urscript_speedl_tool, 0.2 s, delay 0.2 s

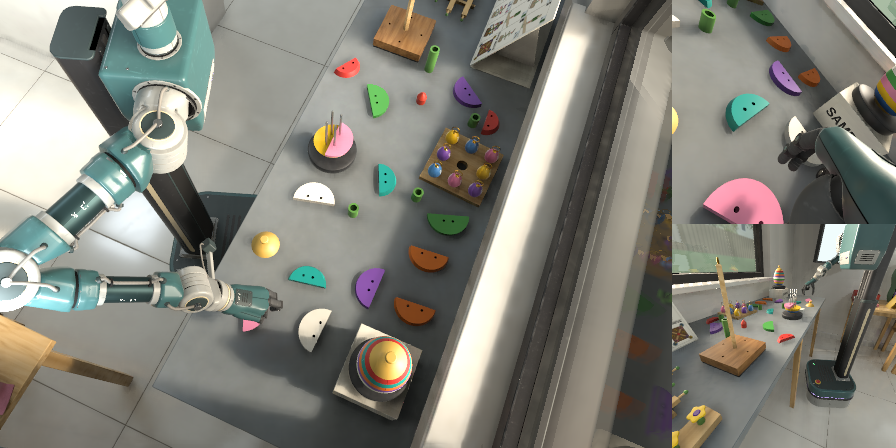R -145 1191 278, -2 100 0, 100 2 1, 66, tips 15 7 124, 24 87 126, 7 87 125, -10 40 66, -21 39 60. Base. Camera 2061, 3 93 38, 100 -4 0

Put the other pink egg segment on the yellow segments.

speedl(in_tool([-0.001, 0.002, 0.020, 0.00, 0.00, 0.00]), a=5)
rq_move(81)
set_thumb([0.000, 0.000, 0.000])
set_index([0.000, 0.000, 0.000])
set_middle([0.000, 0.000, 0.000])
set_ring([0.000, 0.000, 0.000])
set_little([0.000, 0.000, 0.000])
set_base([0.000, 0.000, 0.00])
